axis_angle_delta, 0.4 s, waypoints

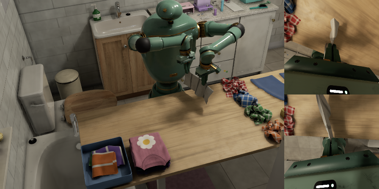R 352 24 176, 20 5 -98, 26 -97 0, 3. L 508 68 178, -3 -1 -100, 26 -97 0, 2. Base. Camera 1820 -599 1243, -77 16 -62, 26 96 -7

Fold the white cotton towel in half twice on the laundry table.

right position: 0.2 0.0 -0.1; rotation: -0.19 0.94 0.29 0.2; gripper: 0.4
left position: 0.2 0.0 0.0; rotation: -0.01 -0.98 -0.21 0.1; gripper: 0.4
base: -6.6 0.1 0.1
